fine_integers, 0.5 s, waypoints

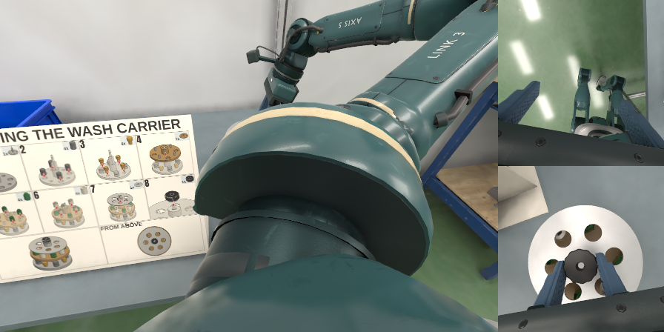R 182 -576 176, 37 14 -92, 36 -93 0, 42. L 353 220 407, 0 0 -100, 0 -100 0, 110. Base. Head -72 42. Camera 55 -80 475, 23 -71 -67, -95 -31 0
18184,-57586,17583,-29553,-5498,-6187,4154,35258,22047,40723,31415,8,-16,11000,0,0,0,-12571,7331

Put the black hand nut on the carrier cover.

18266,-57221,17770,-31092,5651,-6583,3158,35294,22061,40709,31409,8,-20,11000,16,-11,4,-12550,7327
